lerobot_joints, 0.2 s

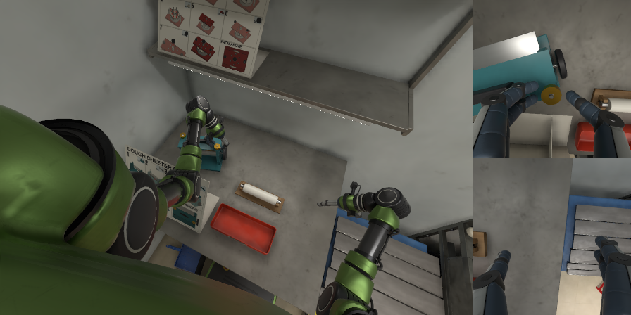R joints 12 6 97 41 -106 75, 518 -239 1003, 17 0 -98, 17 -98 3, 126, tips 0 -75 146, 12 74 147, -12 74 147. L joints 24 25 74 39 -112 76, 571 366 1024, 0 0 -100, -2 -100 0, 42, tips 0 30 145, 12 -29 147, -12 -29 147. Torso joints 816. Base. Head 26 57. Camera 98 31 1808, 48 24 -84, 44 -90 0
{"right_j1.pos": 12.3, "right_j2.pos": 5.7, "right_j3.pos": 96.9, "right_j4.pos": 40.5, "right_j5.pos": -106.0, "right_j6.pos": 74.5, "right_grip.pos": 100, "right_thumb_x.pos": 0.0, "right_thumb_y.pos": -74.9, "right_thumb_z.pos": 145.6, "right_index_x.pos": 11.5, "right_index_y.pos": 73.6, "right_index_z.pos": 146.7, "right_middle_x.pos": -11.5, "right_middle_y.pos": 73.6, "right_middle_z.pos": 146.7, "left_j1.pos": 23.8, "left_j2.pos": 24.6, "left_j3.pos": 74.3, "left_j4.pos": 39.3, "left_j5.pos": -112.5, "left_j6.pos": 76.2, "left_grip.pos": 33, "left_thumb_x.pos": 0.0, "left_thumb_y.pos": 29.8, "left_thumb_z.pos": 145.5, "left_index_x.pos": 11.5, "left_index_y.pos": -29.3, "left_index_z.pos": 146.7, "left_middle_x.pos": -11.5, "left_middle_y.pos": -29.4, "left_middle_z.pos": 146.7, "t1.pos": 815.8, "forward.pos": 0.0, "left.pos": 0.0, "turn_left.pos": 0.0, "pan.pos": 25.8, "tilt.pos": 57.2}

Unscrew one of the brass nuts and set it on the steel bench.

{"right_j1.pos": 12.3, "right_j2.pos": 5.7, "right_j3.pos": 96.9, "right_j4.pos": 40.5, "right_j5.pos": -106.0, "right_j6.pos": 74.5, "right_grip.pos": 100, "right_thumb_x.pos": 0.0, "right_thumb_y.pos": -74.8, "right_thumb_z.pos": 145.6, "right_index_x.pos": 11.5, "right_index_y.pos": 73.6, "right_index_z.pos": 146.8, "right_middle_x.pos": -11.5, "right_middle_y.pos": 73.6, "right_middle_z.pos": 146.8, "left_j1.pos": 23.9, "left_j2.pos": 24.8, "left_j3.pos": 74.0, "left_j4.pos": 39.3, "left_j5.pos": -112.6, "left_j6.pos": 76.2, "left_grip.pos": 33, "left_thumb_x.pos": 0.0, "left_thumb_y.pos": 29.8, "left_thumb_z.pos": 145.5, "left_index_x.pos": 11.5, "left_index_y.pos": -29.2, "left_index_z.pos": 146.8, "left_middle_x.pos": -11.5, "left_middle_y.pos": -29.7, "left_middle_z.pos": 146.7, "t1.pos": 815.9, "forward.pos": 0.1, "left.pos": 0.0, "turn_left.pos": 0.0, "pan.pos": 25.6, "tilt.pos": 57.2}
